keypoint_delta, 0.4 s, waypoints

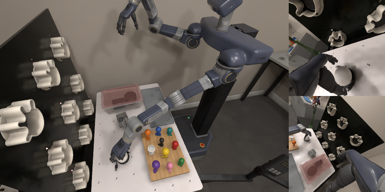R -100 310 897, 0 100 0, -75 0 -66, 96, tips 15 -12 123, 21 106 124, 4 106 125, -13 107 122, -28 104 102. L -161 807 336, 0 100 0, 77 0 64, 88, tips 15 5 125, 24 -98 126, 7 -98 125, -10 -41 66, -22 -39 59. Base. Camera 881, -2 70 71, 100 3 0

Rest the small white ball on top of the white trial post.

R500500500t500500500 L499532500496500496503499502t500499500i500501500m500501500r500500500l500500500 B500500500
